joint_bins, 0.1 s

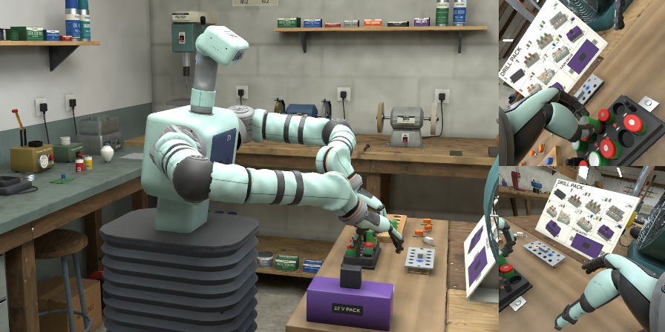R joints 64 77 -60 100 -95 43 -159, 559 -234 98, -9 50 -86, 99 17 0, 81, tips 13 -10 103, 18 89 104, 3 90 105. L joints 93 25 -78 94 81 -103 122, 523 -45 74, 2 5 -100, -100 0 -2, 15, tips 13 -25 104, 18 -51 105, 3 -53 105. Torso joints 231. Base. Camera 727 -1658 542, -31 93 -18, 95 31 0

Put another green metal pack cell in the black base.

128 128 128 128 128 128 128 255 128 128 128 128 128 128 128 128 128 128 128 128 128 128 128 128 2 128 128 128 128 128 128 128 128 128 128 128 128 128
